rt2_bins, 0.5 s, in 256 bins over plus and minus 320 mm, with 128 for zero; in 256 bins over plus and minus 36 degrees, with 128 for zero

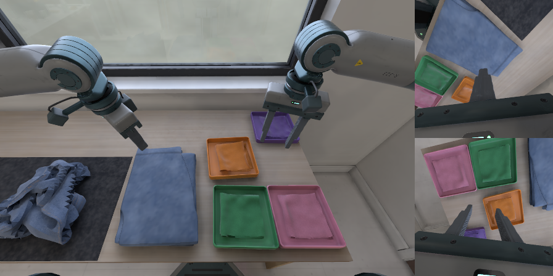R 462 -204 265, 0 1 -100, 34 94 1, 60. L 450 188 258, 12 -12 -98, 69 72 0, 0. Base. Head 0 49. Camera 135 -4 651, 66 0 -76, 0 -100 0

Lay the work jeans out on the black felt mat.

0 128 128 128 128 128 128 136 128 128 128 128 128 128 254 122 160 128 128 128
